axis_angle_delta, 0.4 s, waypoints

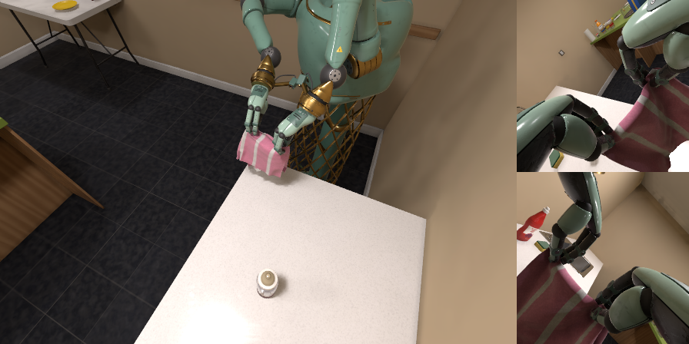R 395 234 248, 27 35 -90, 59 68 44, 0, tips 13 37 103, 18 47 105, 3 47 104. L 346 315 247, 9 0 -100, -93 -36 -9, 0, tips 13 -38 102, 18 -48 105, 4 -47 103. Camera 539 676 714, -19 -54 -82, -94 33 0

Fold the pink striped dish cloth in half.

right position: -0.6 -0.3 0.5; rotation: -0.45 0.71 0.54 1.5; thumb: 0.2 1.4 -0.6; index: -0.1 -1.2 -0.5; middle: 0.0 -0.2 -0.1
left position: -0.8 -0.3 0.5; rotation: -0.34 0.92 0.19 0.4; thumb: 0.1 -1.2 -0.6; index: -0.1 1.2 -0.5; middle: 0.0 0.3 -0.1
